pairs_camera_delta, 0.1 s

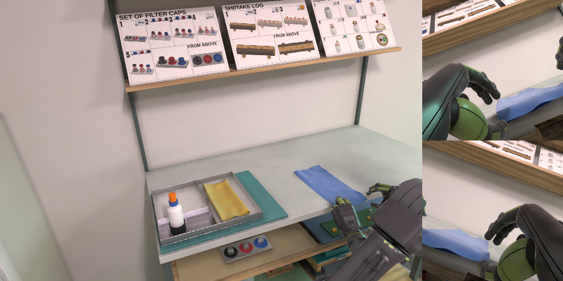R 621 224 1030, -57 22 79, -23 -97 10, 30, tips 15 24 124, 24 69 125, 6 70 125, -10 40 66, -22 39 59. L 488 258 999, 17 4 98, 23 97 -8, 31, tips 15 -24 124, 24 -70 125, 6 -70 125, -10 -40 66, -21 -39 59. Base. Camera 699, -9 -91 -41

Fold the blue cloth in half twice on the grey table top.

R: position x=+0 y=+6 z=+3 rotation rx=+0.4 ry=-0.9 rz=+0.4 grip=-4 thumb thumb_x=+0 thumb_y=-1 thumb_z=+0 index index_x=+0 index_y=+1 index_z=+0 middle middle_x=+0 middle_y=+0 middle_z=+1 ring ring_x=+0 ring_y=+0 ring_z=+1 little little_x=+1 little_y=+0 little_z=+0 | L: position x=+0 y=+3 z=+3 thumb thumb_x=+0 thumb_y=+0 thumb_z=+0 index index_x=+0 index_y=+0 index_z=+0 middle middle_x=+0 middle_y=+0 middle_z=+0 ring ring_x=+0 ring_y=+0 ring_z=+0 little little_x=+0 little_y=+0 little_z=+0 | base forward=+0 left=+0 turn_left=+0.0
